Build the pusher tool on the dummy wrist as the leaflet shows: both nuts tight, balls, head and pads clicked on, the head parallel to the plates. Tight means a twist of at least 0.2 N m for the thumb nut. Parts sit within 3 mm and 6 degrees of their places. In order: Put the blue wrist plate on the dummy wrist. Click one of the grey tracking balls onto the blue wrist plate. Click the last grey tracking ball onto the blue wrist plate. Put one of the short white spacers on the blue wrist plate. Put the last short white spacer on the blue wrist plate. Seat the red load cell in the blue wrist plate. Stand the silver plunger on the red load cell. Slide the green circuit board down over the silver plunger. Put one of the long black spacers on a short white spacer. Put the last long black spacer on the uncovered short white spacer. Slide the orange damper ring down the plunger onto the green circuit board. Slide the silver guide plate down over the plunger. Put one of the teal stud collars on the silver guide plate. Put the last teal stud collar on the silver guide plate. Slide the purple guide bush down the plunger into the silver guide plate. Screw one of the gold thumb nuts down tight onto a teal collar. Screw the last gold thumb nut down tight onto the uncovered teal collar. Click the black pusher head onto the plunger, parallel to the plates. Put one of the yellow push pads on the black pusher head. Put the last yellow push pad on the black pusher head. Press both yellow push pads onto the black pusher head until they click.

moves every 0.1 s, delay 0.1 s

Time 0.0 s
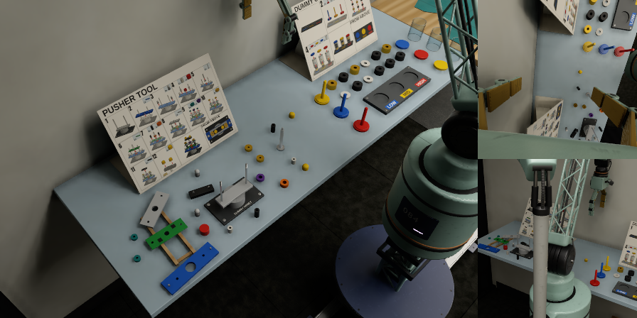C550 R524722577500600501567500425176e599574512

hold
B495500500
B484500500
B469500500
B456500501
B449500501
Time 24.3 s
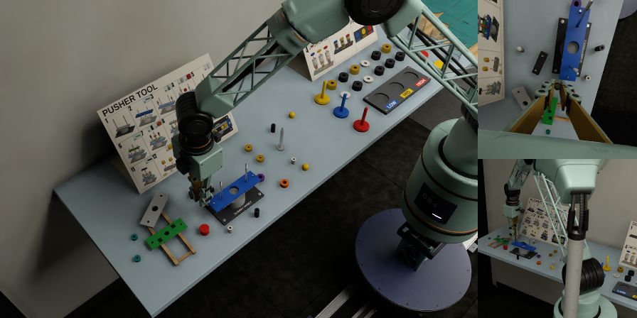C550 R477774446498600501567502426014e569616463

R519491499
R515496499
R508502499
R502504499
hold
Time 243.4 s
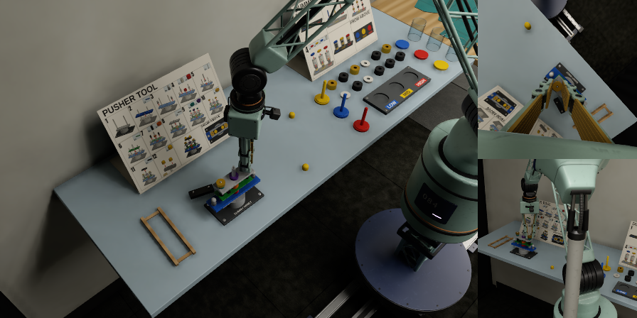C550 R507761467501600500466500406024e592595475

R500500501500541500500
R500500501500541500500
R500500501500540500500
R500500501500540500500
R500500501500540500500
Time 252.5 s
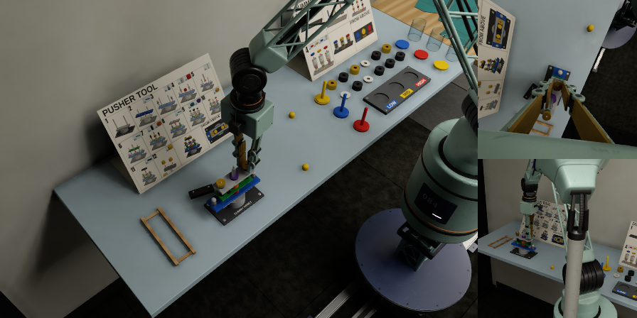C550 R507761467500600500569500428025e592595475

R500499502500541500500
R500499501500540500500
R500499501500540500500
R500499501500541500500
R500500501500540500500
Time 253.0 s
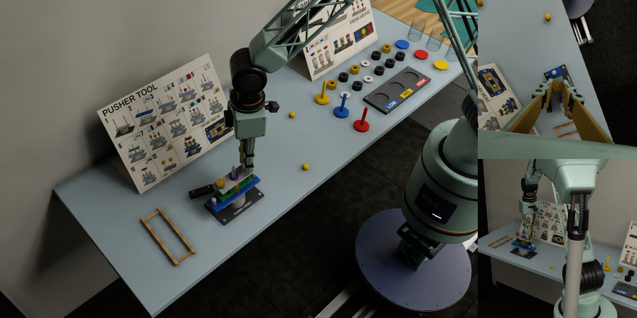C550 R507761467500600500501500400025e592595475

R500499501500540500500
R500499501500540500500
R500499501500540500500
R500500501500540500500
R500499501500540500500
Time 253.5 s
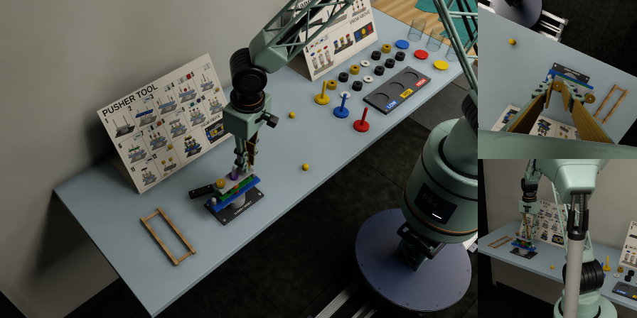C550 R507761466500600500433500426025e592595475

R500499501500541500500
R501499501500541500500
R501499501500540500500
R501499501500540500500
R501499501500540500500
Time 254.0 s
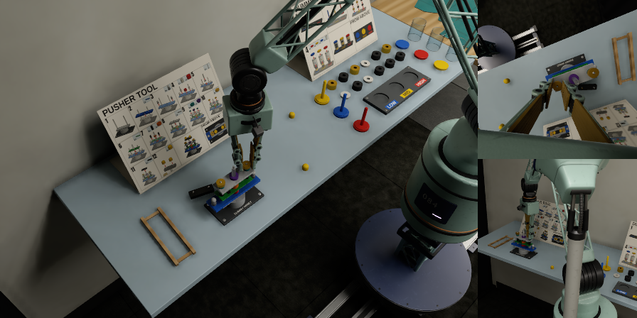C550 R507761466500600500400500492025e592595475

R501499501500540500500
R500499501500540500500
R500499501500540500500
R500499501500540500500
R500499501500541500500
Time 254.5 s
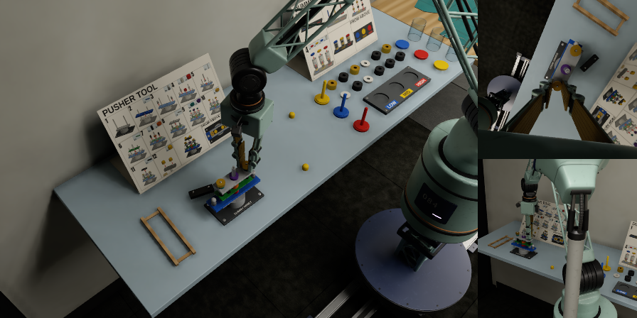C550 R507761467500600499417500556025e592595475

R500499501500541500500
R500499501500537500500
R500499501500529500500
R500499501500519500500
R500499501500509500500
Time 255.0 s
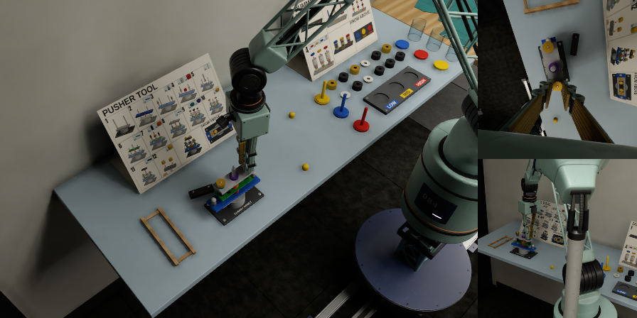C550 R507761467500600499469500595025e592595475

hold
hold
R500499501500501500515
R500499501500501500511
R500499501500500500500
hold
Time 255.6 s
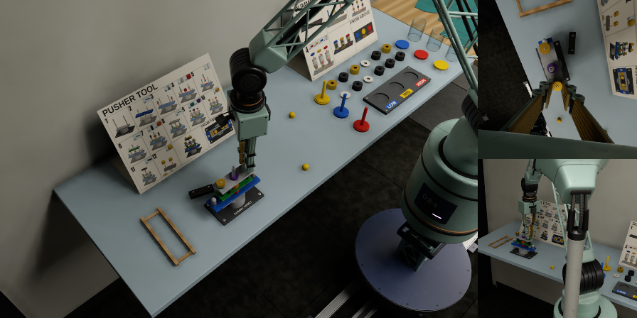C550 R507761467500600499472500596034e592595475

R500500500500497500500
R500500500500490500500
R500500500500481500500
R500500500500471500500
R500500500500464500500
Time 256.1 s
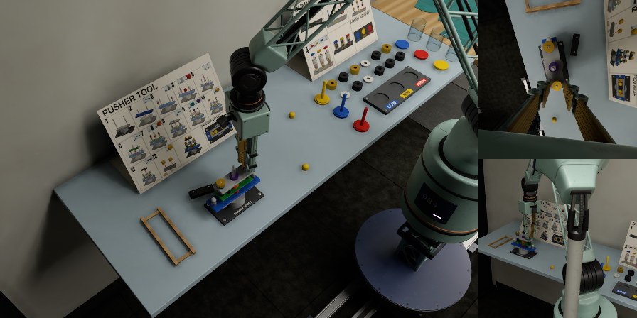C550 R507760467500600499453500588036e592595475

R501500500500461500500
R501500500500460500500
R500500500500460500500
R499500500500460500500
R500500500500461500500
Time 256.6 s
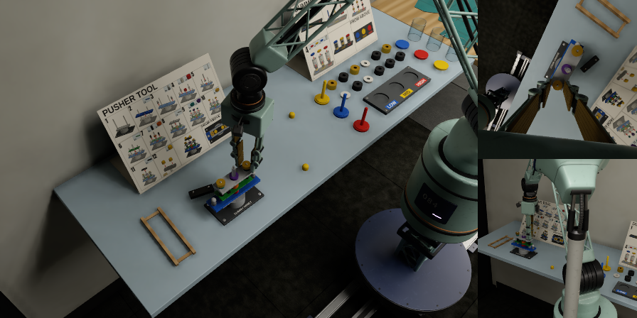C550 R507760467500600499405500532036e592595475

R500500500500461500500
R500500500500460500500
R500501500500461500500
R500501500500461500500
R500500500500461500500
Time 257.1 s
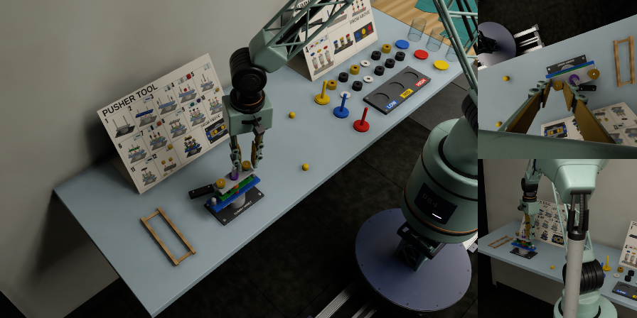C550 R507761467500600499409500459036e592595475

R500499500500461500500
R500499500500460500500
R500500500500460500500
R500500500500461500500
R500500500500461500500
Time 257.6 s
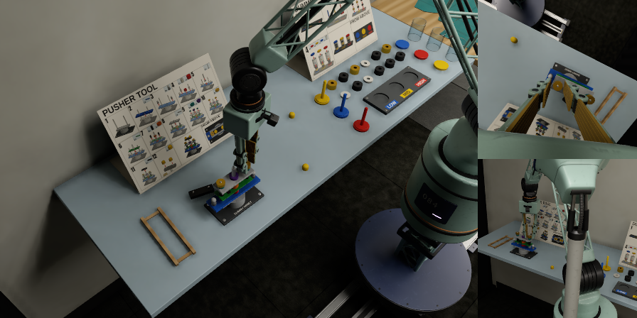C550 R507761467501600500461500408036e592595475

R500500500500461500500
R500500500500460500500
R500500500500460500500
R500500500500461500500
R500500500500461500500
